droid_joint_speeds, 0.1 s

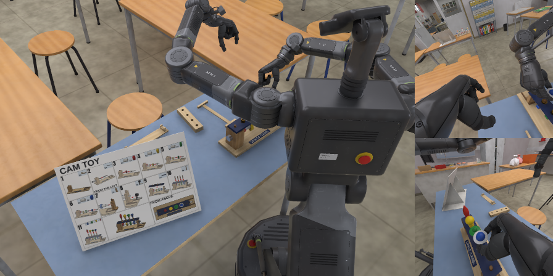R joints 88 -4 -98 56 -38 68 150, 383 176 936, -64 1 -77, 2 100 0, 6, tips 16 32 124, 15 62 125, 7 44 68, -10 41 60, -21 40 55. L joints 95 58 -78 69 119 -78 -23, 537 333 1053, -22 -26 -94, -76 64 0, 39, tips 15 -9 124, 15 -84 126, 6 -43 74, -10 -40 66, -21 -39 60. Torso joints 279. Base. Camera -810 343 1878, 70 5 -72, 6 -100 0

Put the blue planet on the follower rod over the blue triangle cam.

[-0.07, 0.06, 0.01, 0.06, -0.01, -0.06, -0.08, 1.00, 0.000, 0.000, 0.000, 0.000, 0.000, 0.000, 0.000, 0.000, 0.000, 0.000, 0.000, 0.000, 0.000, 0.000, 0.000, 0.00, 0.00, 0.00, 0.00, 0.00, 0.00, 0.00, 0.59, 0.000, 0.000, 0.000, 0.000, 0.000, 0.000, 0.000, 0.000, 0.000, 0.000, 0.000, 0.000, 0.000, 0.000, 0.000, 0.000, 0.000, 0.000, 0.00]
